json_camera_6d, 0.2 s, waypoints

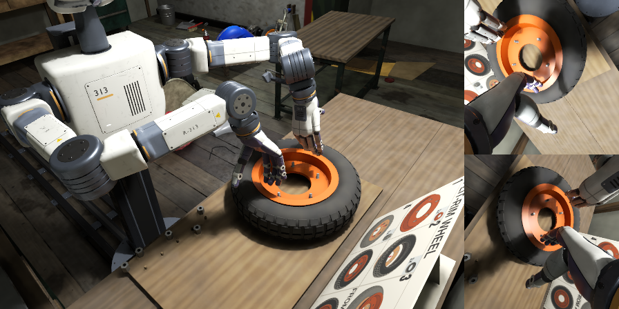R 55 64 805, -12 96 24, 79 -5 62, 91, tips 15 -12 123, 21 94 127, 4 92 126, -13 101 123, -28 103 103. L 235 -65 922, 63 24 74, 30 -95 6, 88, tips 15 12 123, 21 -96 127, 3 -87 126, -13 -107 121, -28 -104 103. Base. Camera 700, -7 -78 -62
{"right": {"position": [0.055, 0.064, 0.805], "rotation": [-0.606, -0.264, 0.751, 0.786, -0.054, 0.616], "gripper": 0.091, "thumb": [0.015, -0.012, 0.123], "index": [0.021, 0.094, 0.127], "middle": [0.004, 0.092, 0.126], "ring": [-0.013, 0.101, 0.123], "little": [-0.028, 0.103, 0.103]}, "left": {"position": [0.235, -0.065, 0.922], "rotation": [-0.718, -0.187, 0.671, 0.301, -0.952, 0.056], "gripper": 0.088, "thumb": [0.015, 0.012, 0.123], "index": [0.021, -0.096, 0.127], "middle": [0.003, -0.087, 0.126], "ring": [-0.013, -0.107, 0.121], "little": [-0.028, -0.104, 0.103]}, "base": [0.000, 0.000, 0.000]}

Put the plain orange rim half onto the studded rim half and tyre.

{"right": {"position": [0.011, 0.047, 0.800], "rotation": [-0.627, -0.309, 0.715, 0.777, -0.175, 0.605], "gripper": 0.096, "thumb": [0.015, -0.012, 0.123], "index": [0.021, 0.105, 0.125], "middle": [0.004, 0.105, 0.125], "ring": [-0.012, 0.107, 0.122], "little": [-0.028, 0.105, 0.102]}, "left": {"position": [0.227, -0.114, 0.916], "rotation": [-0.719, -0.187, 0.670, 0.296, -0.954, 0.052], "gripper": 0.096, "thumb": [0.015, 0.012, 0.123], "index": [0.021, -0.106, 0.124], "middle": [0.004, -0.106, 0.125], "ring": [-0.012, -0.107, 0.121], "little": [-0.028, -0.104, 0.102]}, "base": [0.000, 0.000, 0.000]}
